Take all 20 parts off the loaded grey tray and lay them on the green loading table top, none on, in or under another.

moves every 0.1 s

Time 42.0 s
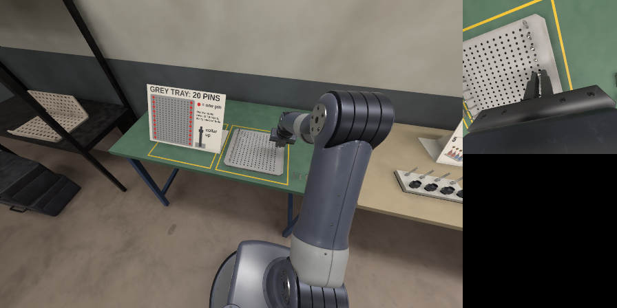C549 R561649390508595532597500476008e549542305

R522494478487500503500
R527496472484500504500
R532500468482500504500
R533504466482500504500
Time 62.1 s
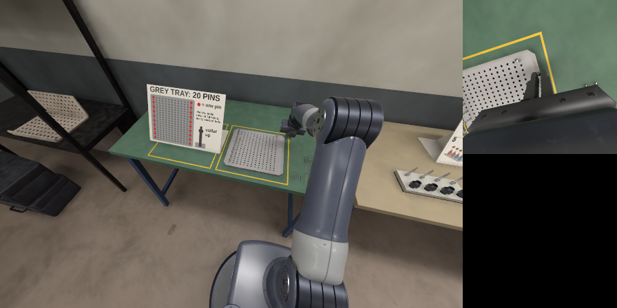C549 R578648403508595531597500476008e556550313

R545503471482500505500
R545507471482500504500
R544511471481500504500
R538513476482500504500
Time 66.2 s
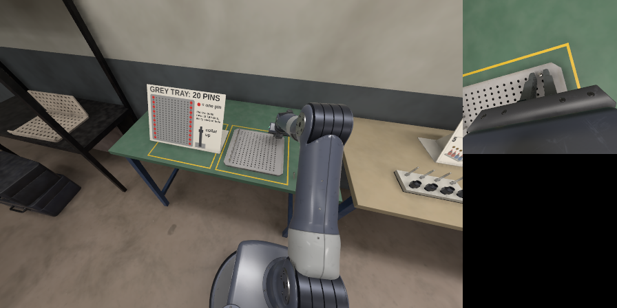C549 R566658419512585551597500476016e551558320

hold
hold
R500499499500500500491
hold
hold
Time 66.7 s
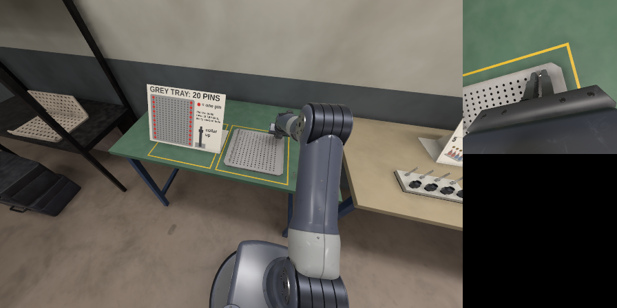C549 R566658419512585551597500476008e551558321

R500499499500500500497
hold
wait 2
R500495498
R500489498
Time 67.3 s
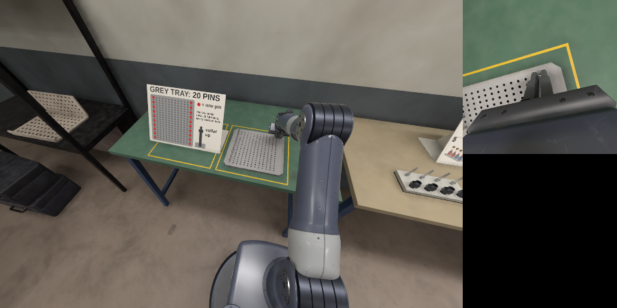C549 R566657418513585551597500476008e551558320

R500481498
R500478499
R500485499
hold
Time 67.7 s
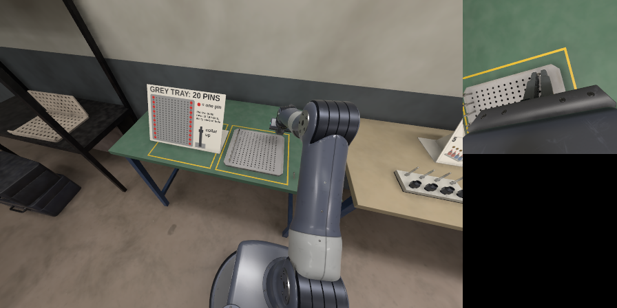C549 R566650418512585551597500476008e551554318

hold
R507496493496500501500
R514493486492500502500
R523492479487500503500
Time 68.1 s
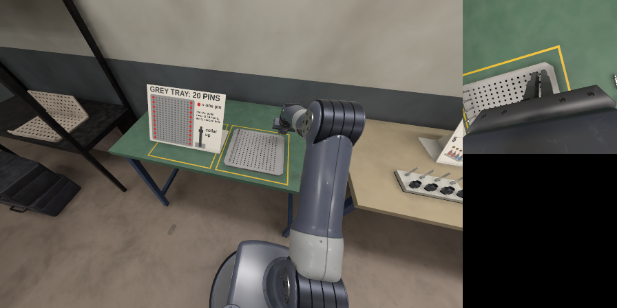C549 R570648414511590543597500476008e553553317

R528495474483500504500
R532500469482500505500
R534504465481500505500
R534507465482500504500
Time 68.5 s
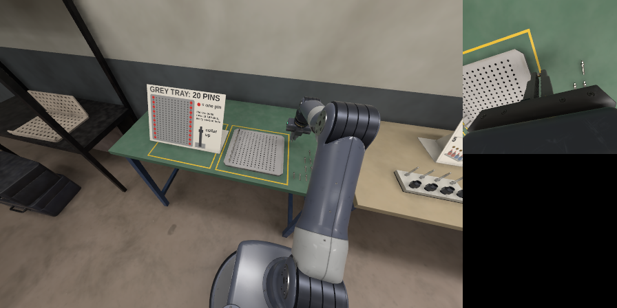C549 R584649401504598517597500476008e561555317

R534509465482500504500
R530511470482500504500
R526514477482501504500
R518515486484501503500
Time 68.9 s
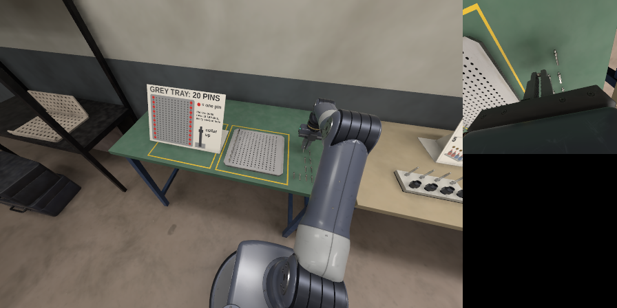C549 R596655389497600491597500475008e569563320

R512514494489500502500
R507513502494500501500
R505512508
R503512509
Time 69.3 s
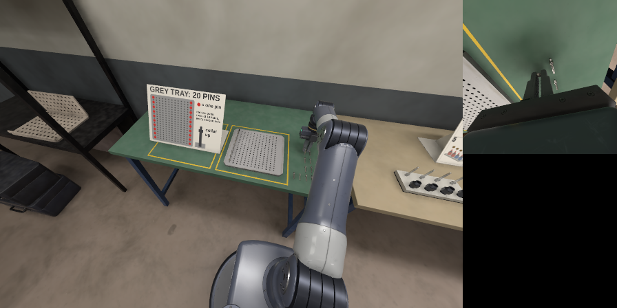C549 R599660391496598483597500475008e573574326

R502511507
R501507503
R500502500
hold
hold
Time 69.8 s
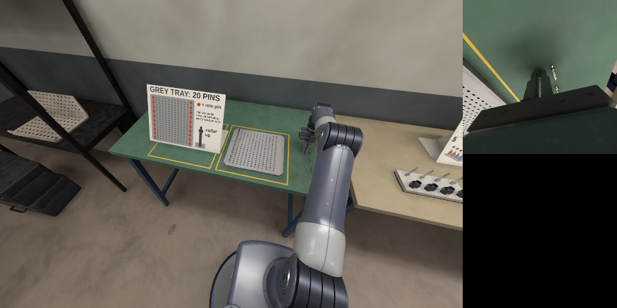C549 R599663393496598483597500475008e573578328

R500500500500500500508
hold
hold
hold
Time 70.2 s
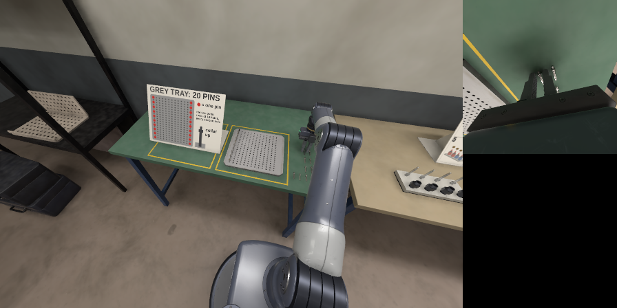C549 R599663393496598482597500475016e573579328

R498495498502500500500
R496489498504500499500
R487484496506500499500
R474482494507500499500
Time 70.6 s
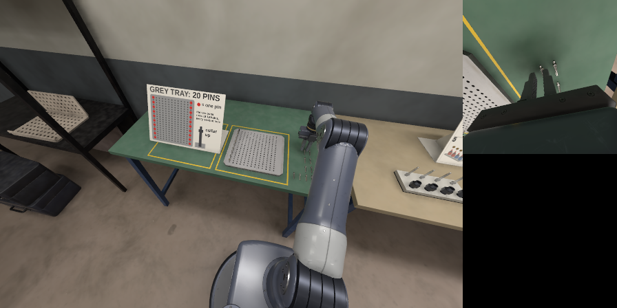C549 R597659392497599488597500475016e571571325

R462482491508500498500
R454485489508500498500
R450488489509499498500
R450491490509500498500
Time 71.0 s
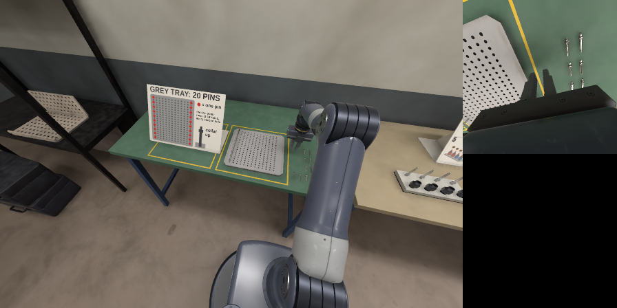C549 R578653389500600501597500476016e560554316

R450492490508500498500
R449493491508500498500
R451494490508500498500
R450496488509500499500
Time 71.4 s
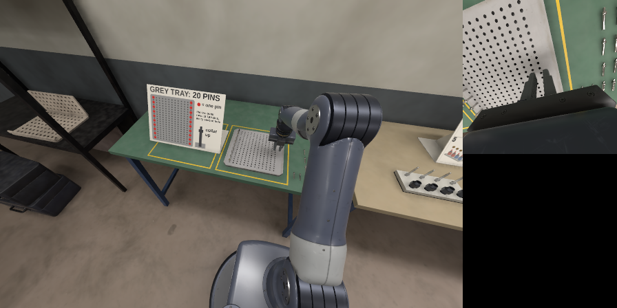C549 R555650385504599513597499476016e548544308

R451497489509500499500
R450497489508500498500
R449497490508500498500
R449499490509499498500
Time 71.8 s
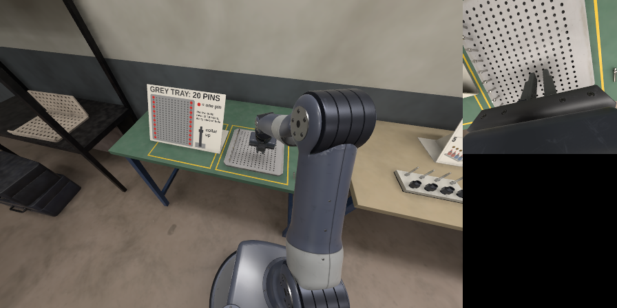C549 R533649381507596526597499475016e538539301

R449499489509499499500
R452500489508500499500
R453501490508500498500
R455502490508500498500
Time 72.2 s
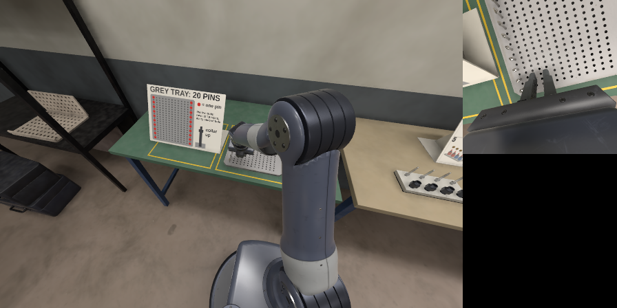C549 R511650377510592538597499476016e527538296

R462503492508500499500
R472503494509500499500
R483503496508500499500
R493502497505500499500
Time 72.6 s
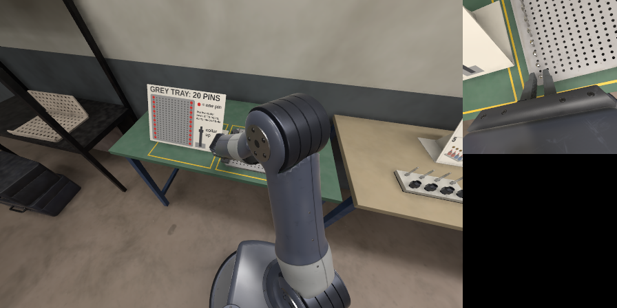C549 R498651374512586549597500476016e519539294

hold
R500500499
hold
hold
hold
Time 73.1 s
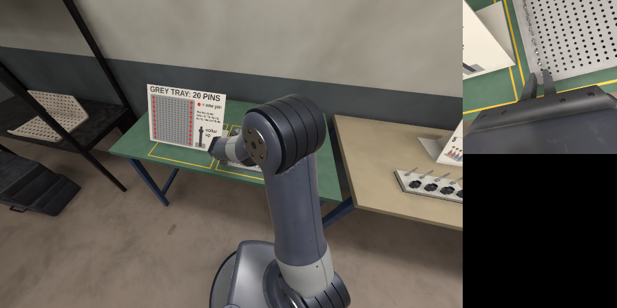C549 R497652374513585551597500476016e518539294

R502506498
R503512497
R503512498
R502509499
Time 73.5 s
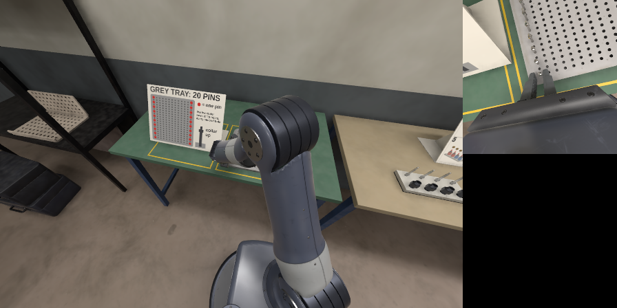C549 R498656373513585551597500476016e517541296

R501505500
hold
hold
R501499499500500500492
hold
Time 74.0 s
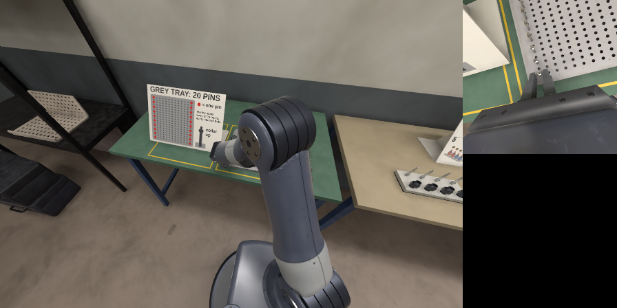C549 R498657373513585551597500476010e517541297

hold
R501499499500500500497
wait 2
R500498500
R500494500
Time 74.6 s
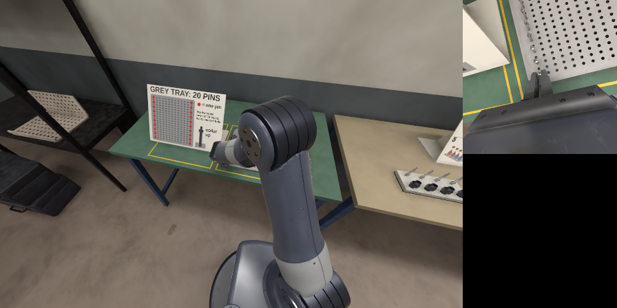C549 R498657373513585551597500476008e517541297

R501489499
R501483499
R501481499
R501487499
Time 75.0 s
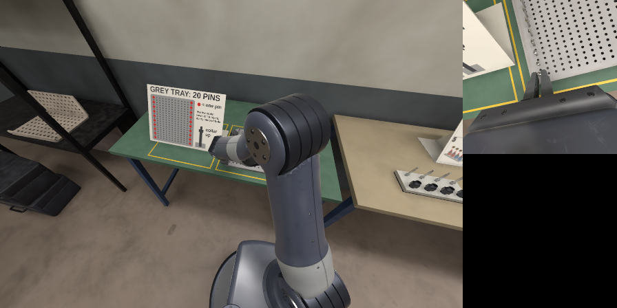C549 R498650373513585551597500476008e519538294

hold
hold
R492495500496501501500
R481492500492501502500
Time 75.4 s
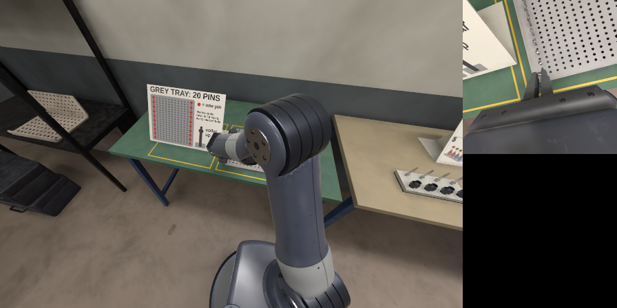C549 R495648373512587547597500475008e519538293

R468493501487500504500
R460497501483500504500
R454501503482500505500
R451505504482500505500
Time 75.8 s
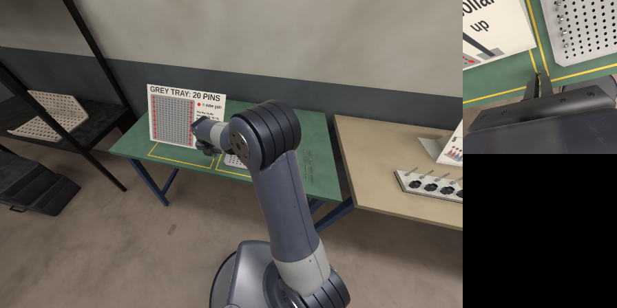C549 R477648375507597524597500475008e513544299

R450508505482499505500
R450511506481500505500
R457513506482500505500
R466514506483500505500
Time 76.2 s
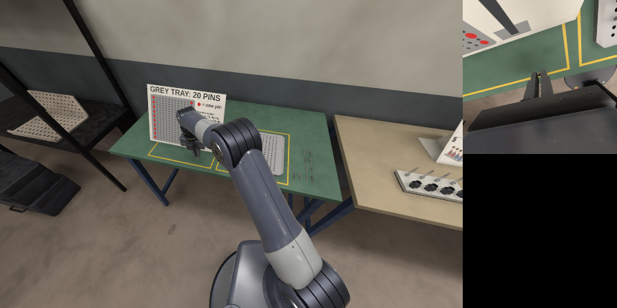C549 R456653377500600496597499476008e502562312

R477514507486500504500
R487515507489500503500
R496513509494500502500
R502512511
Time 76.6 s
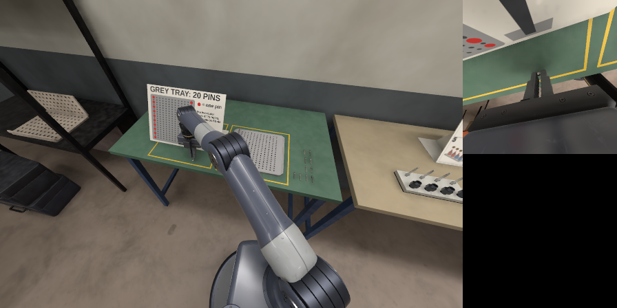C549 R451659381496598482597500476008e498582321

R504511510
R503511508
R502506504
hold
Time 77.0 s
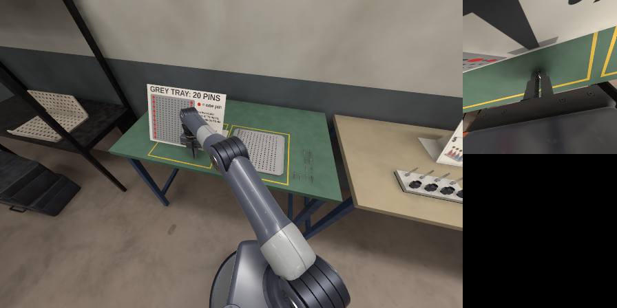C549 R452663384496598482597500476007e498588324

R501499499
hold
R500499499500500500509
hold
hold
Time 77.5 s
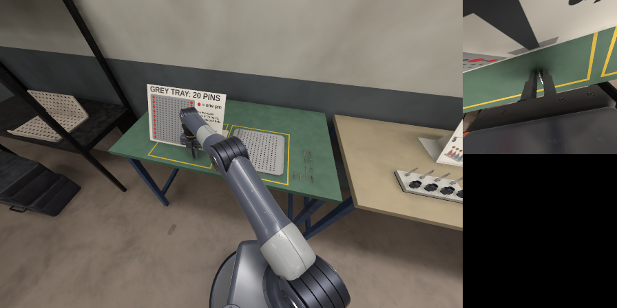C549 R452663384496598482597500476016e498588324

hold
R501498499501500500500
R503491499505500499500
R506483498509500498500
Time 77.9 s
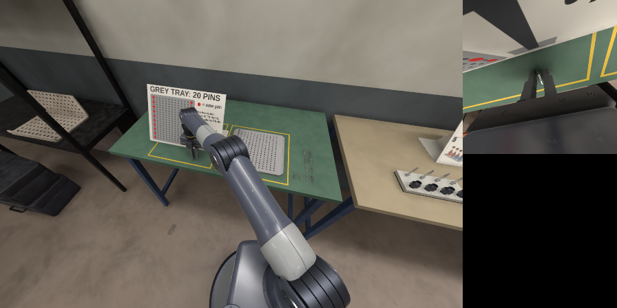C549 R453662384497599485597500476016e499585322

R518477496513500497500
R533475495515500497500
R545478495516500496500
R551485495515500496500
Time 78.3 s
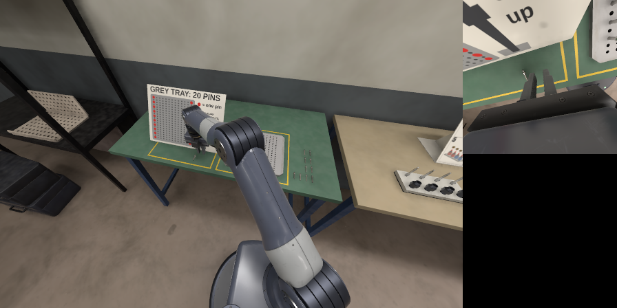C549 R465653383501600507597500476016e505561312

R554489494515500496500
R555492494516500496500
R551494494516500496500
R545497495515501496500
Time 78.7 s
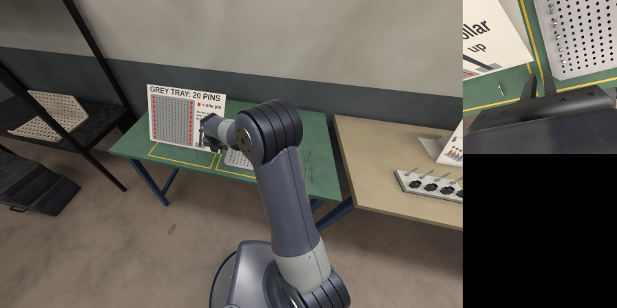C549 R488649381507595530597501476016e517545302

R536502496515501495500
R526505497515500495500
R513504498511500497500
R504502499506500499500
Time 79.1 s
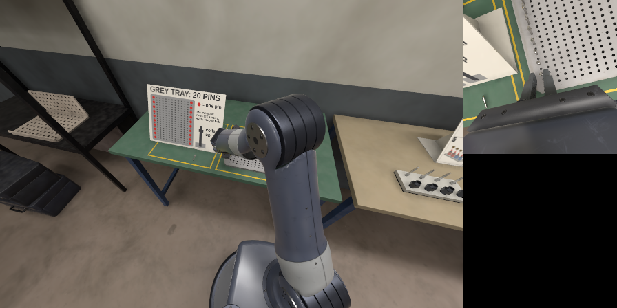C549 R499650380512586549597500476016e520540297

R501501500503500499500
hold
R501500499
hold
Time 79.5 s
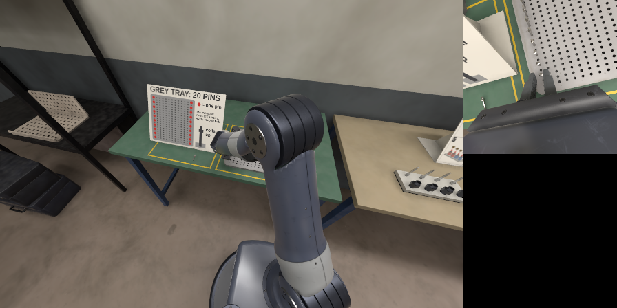C549 R499651380513585551597500476016e519541297

R501501499
R502507500
R502514500
R501515500
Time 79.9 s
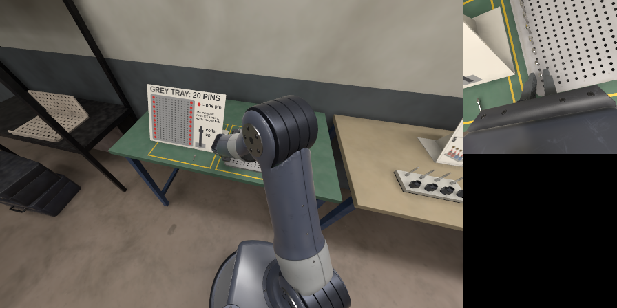C549 R500655380513585551597500476016e519542299

R501511500
R501505499
R501501499
hold
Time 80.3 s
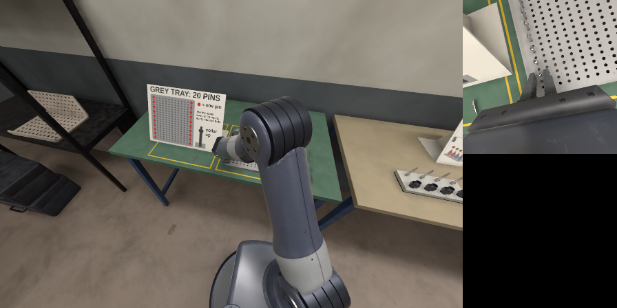C549 R500658380513585551597500476016e518544301

R501499499500500500491
hold
hold
R500499500500500500497
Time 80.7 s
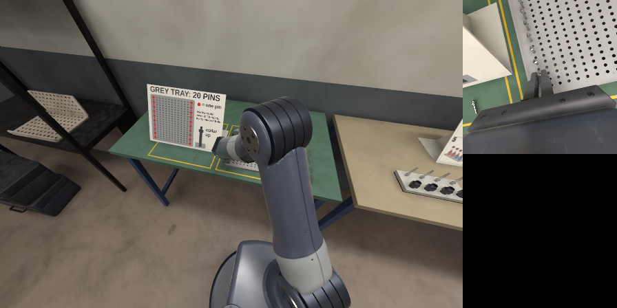C549 R500658380513585551597500476008e518544301

hold
hold
R501499499
R501494499
R501489499
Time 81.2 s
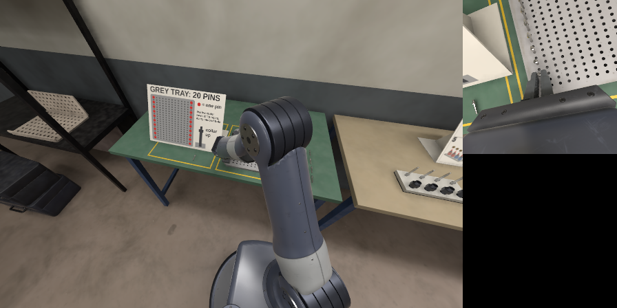C549 R500657380513585551597500476008e518543300

R501482499
R501479499
R501486498
R500495499
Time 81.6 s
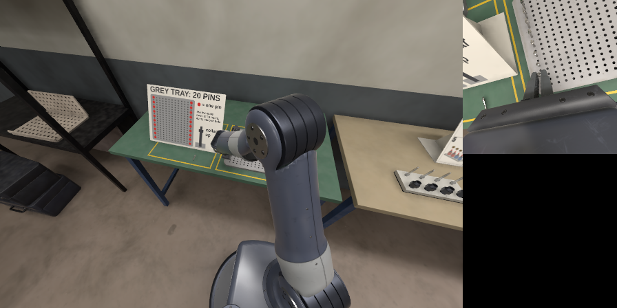C549 R500650380513585551597500476008e520540297

hold
hold
R494496496496500501500
R485493492491500502500
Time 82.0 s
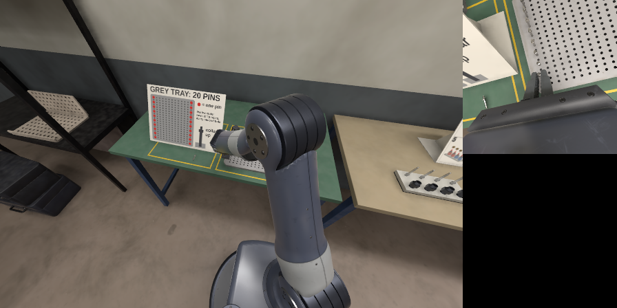C549 R499649379513586549597500476008e520540296

R474494491487500504500
R465497491483500505500
R457501492481500505500
R455505495482500504500
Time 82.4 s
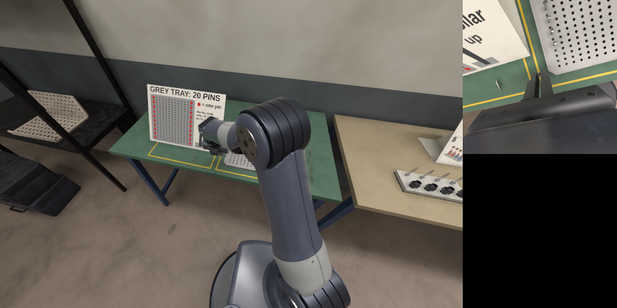C549 R484648376507596527597500476008e515544300

R453508497482500505500
R455509499482500505500
R462511501482500505500
R470514503483500505500
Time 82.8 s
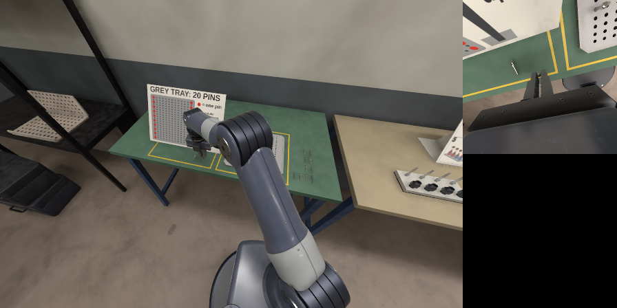C549 R464652376500600500597500476008e506559310

R480514505485500504500
R490513506489500503500
R498513508494500502500
R503512509
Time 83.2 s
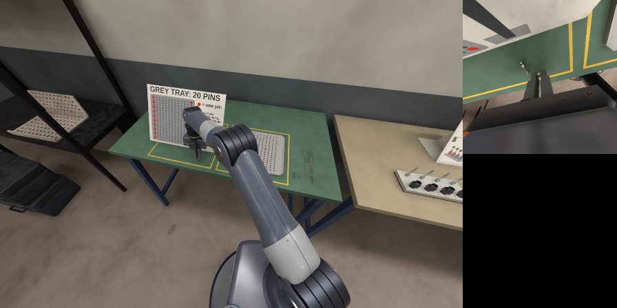C549 R458659379496598483597500476008e502574320

R504512509
R504511507
R502507503
hold
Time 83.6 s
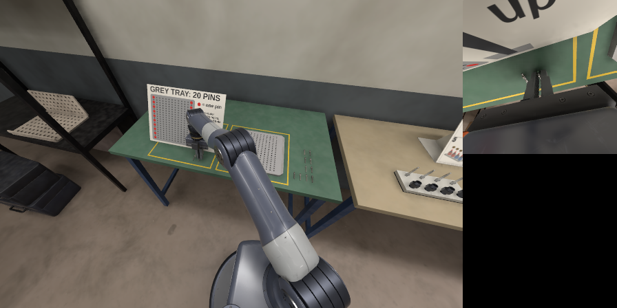C549 R459663382496598482597500476008e502579322

hold
R501499499
R501499499500500500509
hold
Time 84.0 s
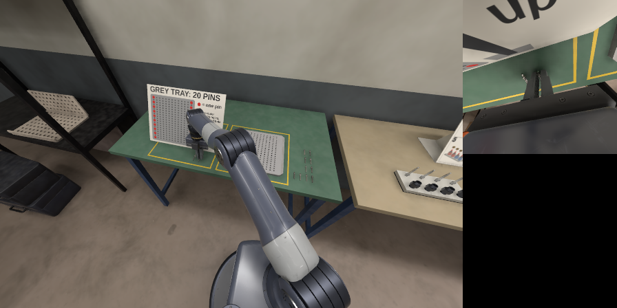C549 R459663382496598482597500476012e502579322

hold
hold
R501498499501500500500
R504493498505500499500
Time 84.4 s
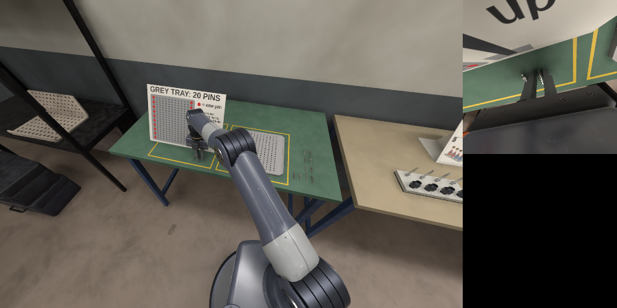C549 R460663382496599484597500476016e502579322

R509487497509500498500
R521482496512500497500
R532480495515500496500
R541480495516500496500
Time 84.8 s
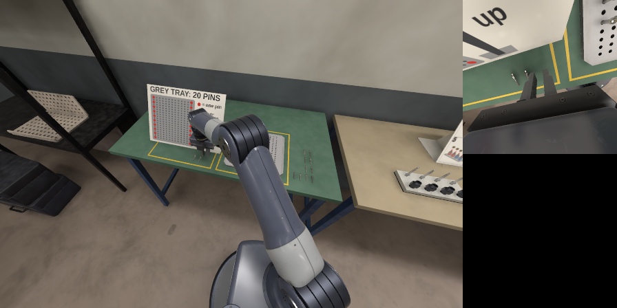C549 R470656380501600503597500476016e507562314

R545482496516500496500
R546486499516500496500
R547489502516500496500
R543492506515500496500
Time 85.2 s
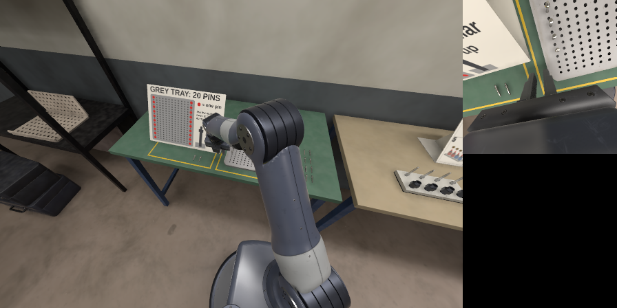C549 R490650381506596527597500476016e516546304

R540495510515500496500
R530500513515500495500
R520504512515500496500
R509504507511500497500
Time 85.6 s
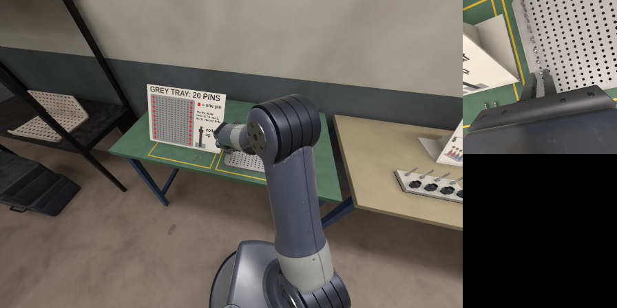C549 R501651386512587547597500476016e521543301

R503502502507500498500
hold
hold
hold
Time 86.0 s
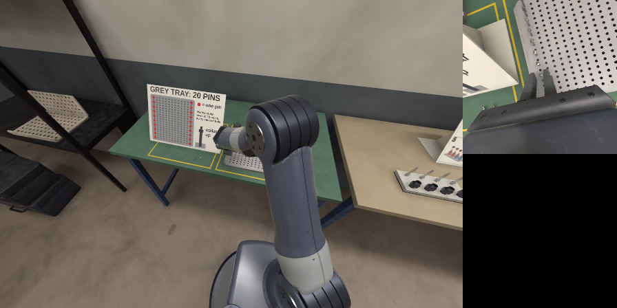C549 R501651386513585551597500476016e520543301

R501507500
R501515501
R500515501
R500510500
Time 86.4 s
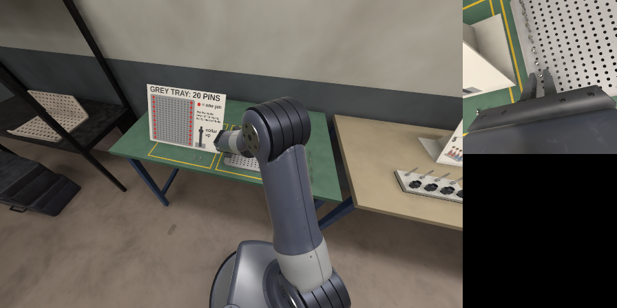C549 R501657387513585551597500476016e519545304

R501505499
hold
hold
R500499500501501500491
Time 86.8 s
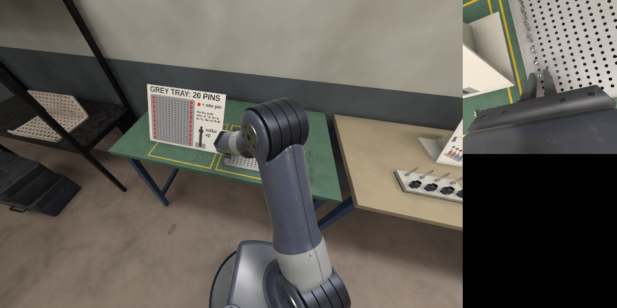C549 R501658387513585551597500476016e518546304

hold
R500499499500500500500
R501499499500500500497
hold
hold
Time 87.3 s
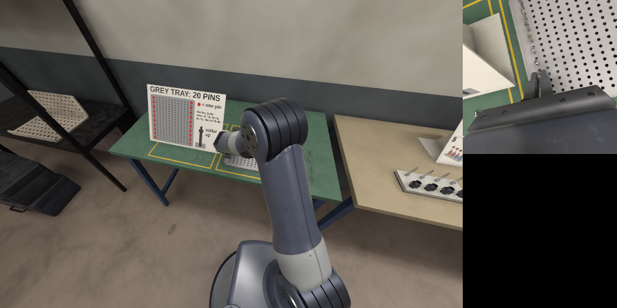C549 R501658387513585551597500475008e518546305

R501499499
R501494499
R500489499
R500483499
